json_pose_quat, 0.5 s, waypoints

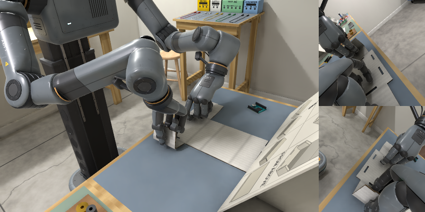R 553 -114 26, 0 -22 -98, -1 98 -22, 0, tips 16 36 123, 24 50 123, 6 50 123, -13 42 57. L 550 52 2, 0 1 -100, -1 100 1, 27, tips 18 -17 107, 27 -76 109, 6 -44 75, -13 -40 67. Base. Camera 884 -459 418, -60 61 -52, 74 66 -8
{"right": {"position": [0.553, -0.114, 0.026], "rotation": [0.001, 0.007, -0.994, 0.109], "gripper": 0.000, "thumb": [0.016, 0.036, 0.123], "index": [0.024, 0.050, 0.123], "middle": [0.006, 0.050, 0.123], "ring": [-0.013, 0.042, 0.057]}, "left": {"position": [0.550, 0.052, 0.002], "rotation": [0.001, -0.003, 1.000, 0.004], "gripper": 0.027, "thumb": [0.018, -0.017, 0.107], "index": [0.027, -0.076, 0.109], "middle": [0.006, -0.044, 0.075], "ring": [-0.013, -0.040, 0.067]}, "base": [0.000, 0.000, 0.000]}

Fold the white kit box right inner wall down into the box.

{"right": {"position": [0.552, -0.113, 0.023], "rotation": [0.002, 0.006, -0.974, 0.226], "thumb": [0.020, 0.062, 0.112], "index": [0.023, 0.037, 0.118], "middle": [0.006, 0.040, 0.118], "ring": [-0.013, 0.043, 0.056]}, "left": {"position": [0.550, 0.053, -0.004], "rotation": [0.000, -0.003, 1.000, 0.009], "gripper": 0.029, "thumb": [0.017, -0.016, 0.107], "index": [0.027, -0.081, 0.111], "middle": [0.006, -0.043, 0.075]}}
